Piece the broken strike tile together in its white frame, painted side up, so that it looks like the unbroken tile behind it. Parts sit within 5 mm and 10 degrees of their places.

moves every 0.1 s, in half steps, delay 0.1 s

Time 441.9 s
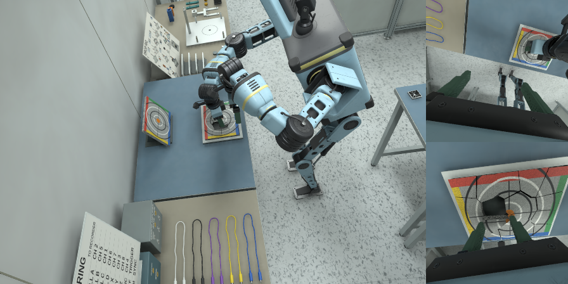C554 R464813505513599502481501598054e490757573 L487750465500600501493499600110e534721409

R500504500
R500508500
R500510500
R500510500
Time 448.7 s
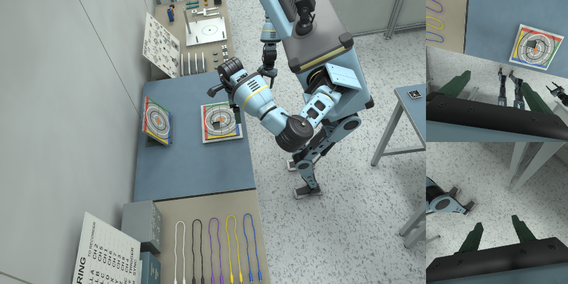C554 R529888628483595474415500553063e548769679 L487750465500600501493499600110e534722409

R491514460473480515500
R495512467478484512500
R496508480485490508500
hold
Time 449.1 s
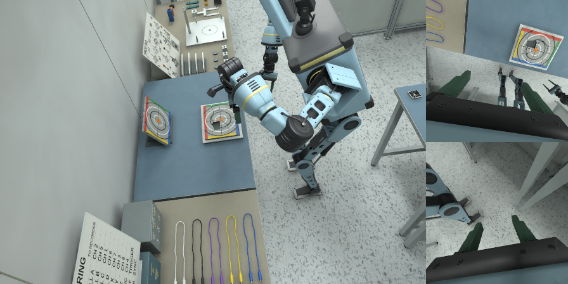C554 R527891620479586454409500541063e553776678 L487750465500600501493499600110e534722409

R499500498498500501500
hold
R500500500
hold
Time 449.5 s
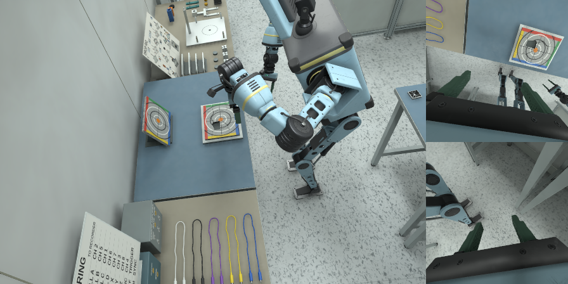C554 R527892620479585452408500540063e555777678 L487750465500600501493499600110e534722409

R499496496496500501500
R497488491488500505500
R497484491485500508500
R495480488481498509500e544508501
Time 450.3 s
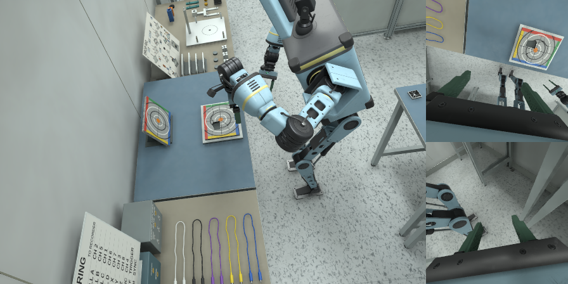C554 R524882614471564429408500538063e569781678 L487749465500600501493499600110e534722409

R482432463438496525500
R487440469445498523500
R491454476457498516500
R493468483469498512500
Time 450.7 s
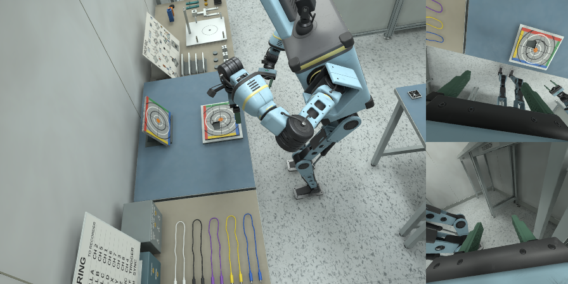C554 R521869607465525410407500536063e575789674 L487750465500600501493499600110e534721409

R495480490481500507500
R498492493493500502500
hold
hold
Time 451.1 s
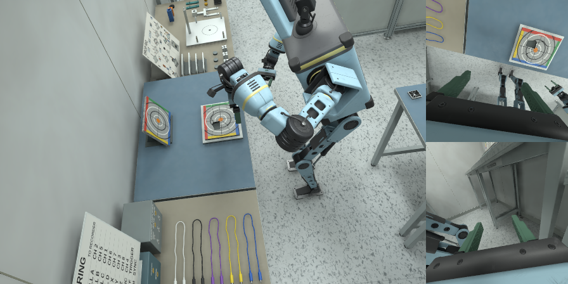C554 R521867606465517408407500536063e575791672 L487750465500600501493499600110e534721409

R501502502
R502502515510504495500
R501502530522510490500
R501502551536516484500
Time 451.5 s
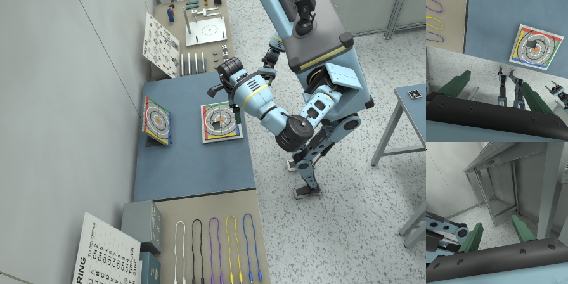C554 R521867609462526411408501539063e576786675 L487750465500600501493499600110e534721409

R503502564544520480500
R505500552534516483500
R503500530520510489500
R502500521513506491500
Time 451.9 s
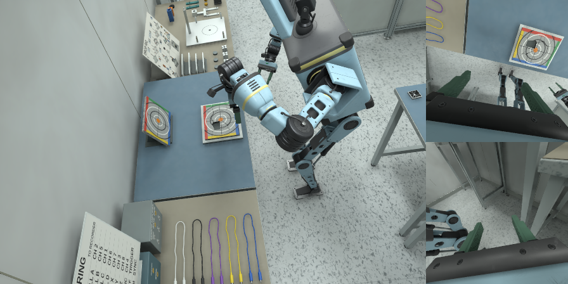C554 R521867619457551426413500550063e574771681 L487750465500600501493499600110e534721409

R502500520513506491500
R502500520513506491500
R502498520512506493500e483472507
R500498521512506493500e481472507
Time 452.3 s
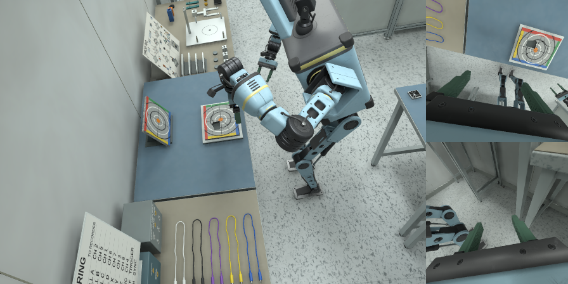C554 R522867624458561433416500554063e571765683 L487750465500600501493499600110e534722409

R502498521513508491500e479470506
R502498521513508491500e475470505
R502498521511506491500e467470505
R502498521511506493500e449466501
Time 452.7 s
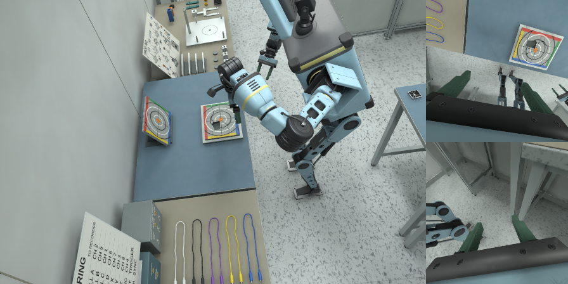C554 R522867628459570442419501558063e565758684 L487749465500600501493499600110e534722409

R504496516511506491500
R502490521514508488500
R501484530517510486500
R500480534519512487500
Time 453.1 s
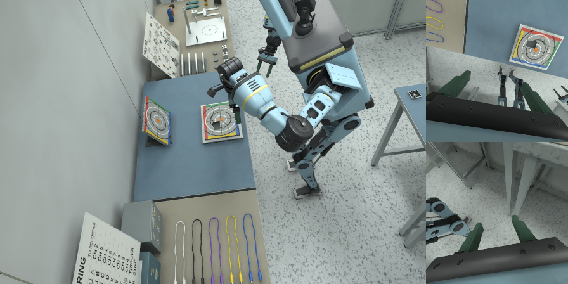C554 R523865633461578450422501562063e553751683 L487750465500600501493499600110e534722409

R503482532517514484500
R503482532517512484500
R503480532517512486500
R500456535515516484500e449434468
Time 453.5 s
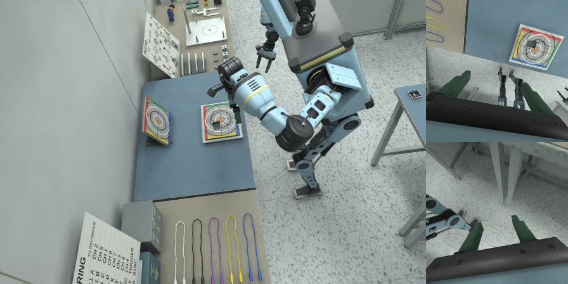C554 R524860641467588467429500570063e539737678 L487750465500600501493499600110e534722409

R496424541517522480500e446394452
R492402541517524480500
R493392538514522483500
R493398531510520486500
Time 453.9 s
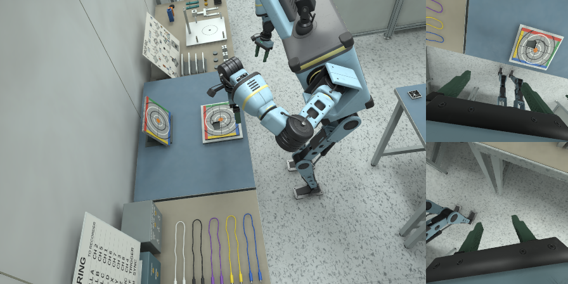C554 R522840650476595483442500581063e531711666 L487750465500600501493499600110e534721409

R495414524508518488500
R495426522505516489500
R491428522505516491500
R487424523505516491500e618456498
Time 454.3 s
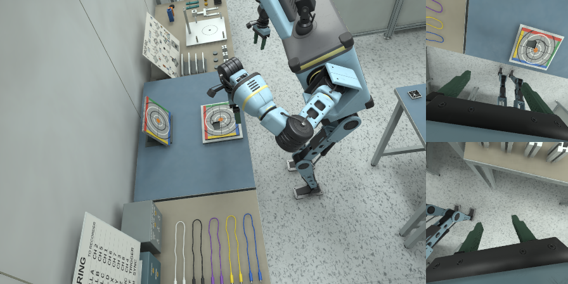C554 R521822655482598491453499588063e548693661 L487750465500600501493499600110e534722409

R485422521504516489500e601466491
R474420517503520490500e588480492
R452412519502526492500e580498504
R431412521502530494500e561520521
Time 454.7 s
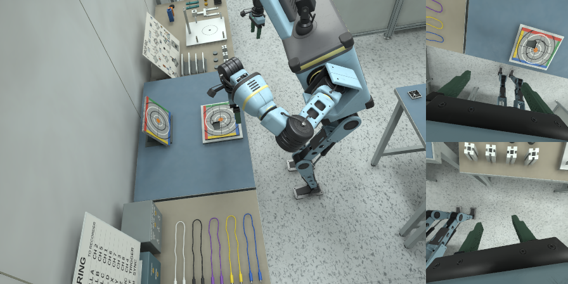C554 R515804659487599496468500595063e569689660 L487750464500600501493499600110e534722409

R415422518501530498500e527538535
R401432516500532500500e487534529
R395438514499532502500e453514511
R401444507499530504500e442500499
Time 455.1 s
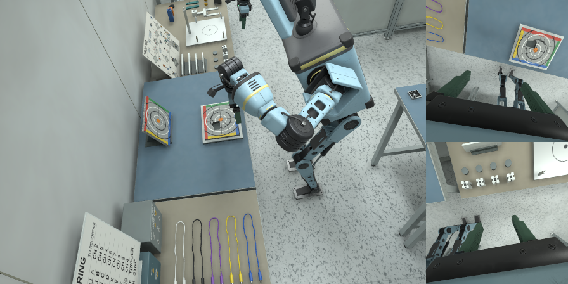C554 R494787663487599499492500600063e568694665 L487750465500600501493499600110e534722409

R417452506499526504500e447496494
R438464506501520502500
R455476505501514502500
R472484504499508502500
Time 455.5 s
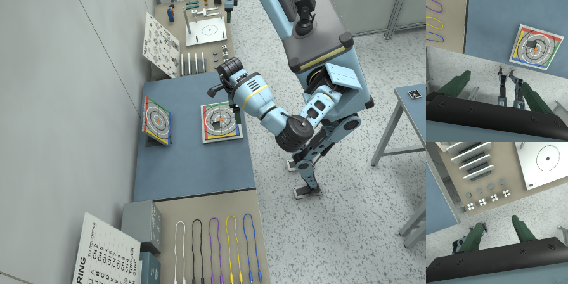C554 R480779664486599502508500600063e558693663 L487750465500600501493499600110e534722409

R487492502
hold
hold
R497512510500498500460
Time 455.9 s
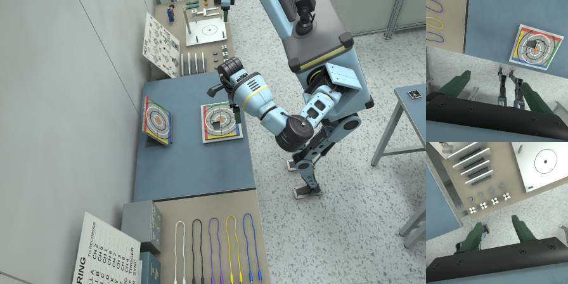C554 R478778665485599501509500600063e557693663 L487750465500600501493499600110e534722409

R494524521501496498460
R490538533500494494460
R487550544500492494460
R483566555500490492472e459548525
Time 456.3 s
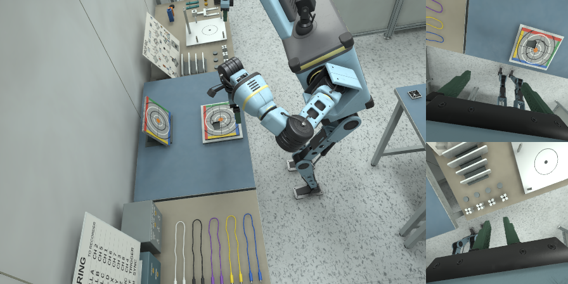C554 R476786671489599500505500600013e552700667 L487750465500600501493499600110e534722409

R479578563501488490500e449558524
R477586560501488490500e447568522
R481592555500490492500e449570518
R483598541500494494500e448568511
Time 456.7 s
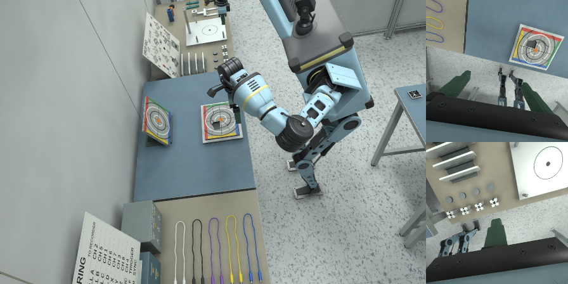C554 R471804684497600500496500600000e540714672 L487750465500600501493499600110e534722409

R485598529501496496500e451560504
R490592518
R489572509502500499500
R493554504
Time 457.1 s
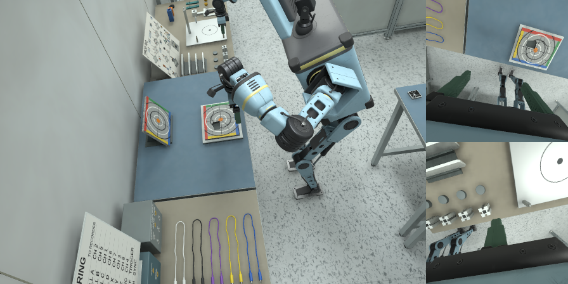C554 R468824689500600500494500600000e531727672 L487750465500600501493499600110e534722409

R495536503
R498518501
hold
hold
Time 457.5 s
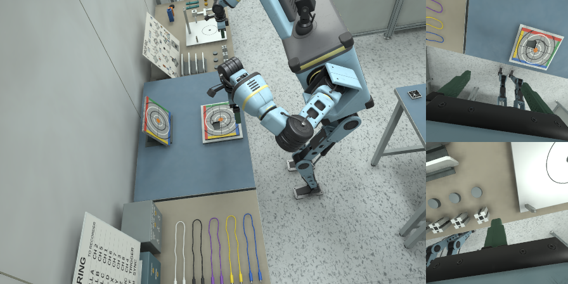C554 R468829689500600500494500600000e529730672 L487750465500600501493499600110e534722409

R499518496
R498538493
R498550493
R496552493
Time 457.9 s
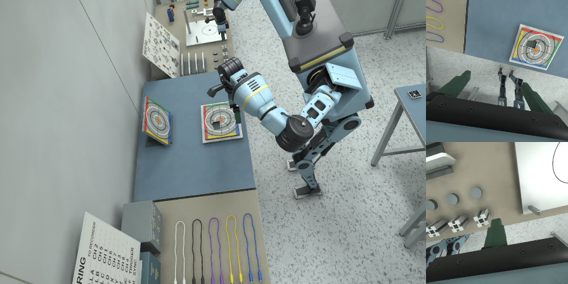C554 R467836688500600500494500600000e526733671 L487750465500600501493499600110e534722409

R497546495
R499534496
R499520498
R499508498
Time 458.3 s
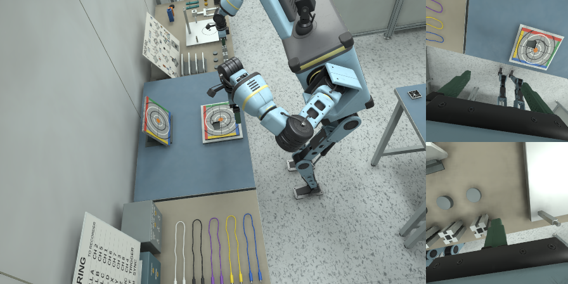C554 R467844687500600500494500600000e523737670 L487750465500600501493499600110e534722409

R501504498
hold
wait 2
R501500498
R502500494
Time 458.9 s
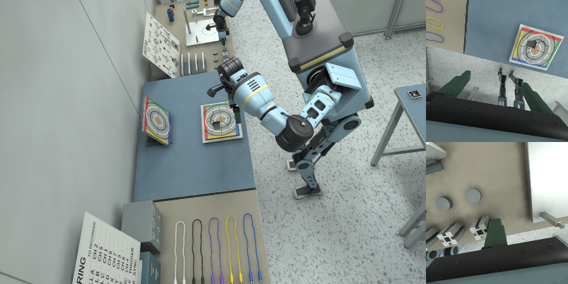C554 R467844687500600500494500600000e523738670 L487750465500600501493499600110e534722409

R500500494
R500498494
hold
R499500496
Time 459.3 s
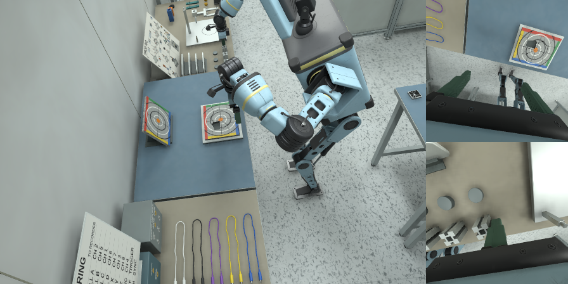C554 R467844685500600500494500600000e523738670 L487750465500600501493499600110e534722409

R499500496
R500500494
hold
hold
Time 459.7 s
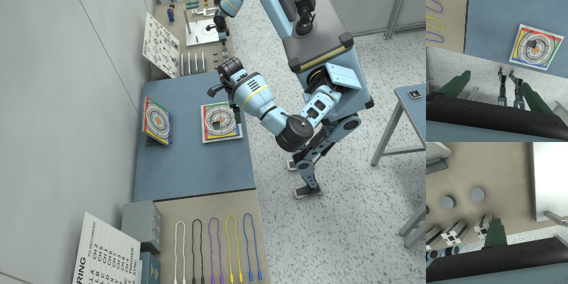C554 R467844684500600500494500600000e522737670 L487750465500600501493499600110e534722409

hold
R500492508500500500524e498496499
R500480515e504488501
R498460514
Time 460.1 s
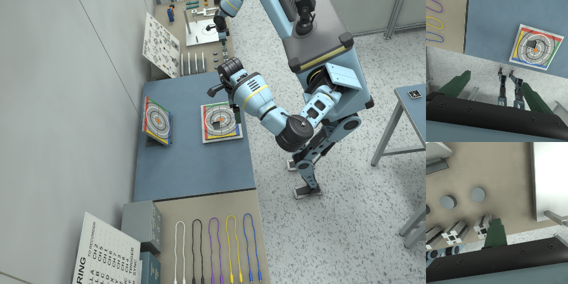C554 R467843685500600500494500600009e523736670 L487750465500600501493499600110e534722409

R500444508
R501426504
R501414502
R500418500e525456501
